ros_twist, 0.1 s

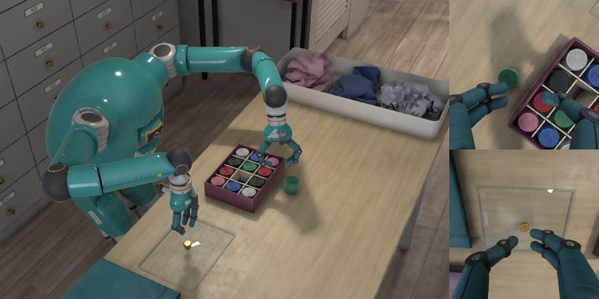R 456 -342 109, 1 0 -100, 0 100 0, 19, tips 0 -18 145, 12 17 147, -12 17 147. L 608 23 99, 17 -20 -96, -88 -47 -5, 46, tips 0 32 129, 12 -31 130, -12 -31 131. Base. Camera 1045 -1312 1262, -34 71 -62, 91 41 -2

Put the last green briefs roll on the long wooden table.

right_twist: {linear: {x: 0.000, y: 0.000, z: 0.000}, angular: {x: 0.00, y: 0.00, z: 0.00}}
right_gripper: {position: 0.019}
right_thumb: {thumb_x: 0.000, thumb_y: 0.000, thumb_z: 0.000}
right_index: {index_x: 0.000, index_y: 0.000, index_z: 0.000}
right_middle: {middle_x: 0.000, middle_y: 0.000, middle_z: 0.000}
left_twist: {linear: {x: -0.238, y: 0.012, z: -0.043}, angular: {x: 0.00, y: 0.00, z: 0.00}}
left_gripper: {position: 0.046}
left_thumb: {thumb_x: 0.000, thumb_y: 0.000, thumb_z: 0.000}
left_index: {index_x: 0.000, index_y: 0.000, index_z: 0.000}
left_middle: {middle_x: 0.000, middle_y: 0.000, middle_z: 0.000}
cmd_vel: {linear: {x: 0.000, y: 0.000}, angular: {z: 0.00}}
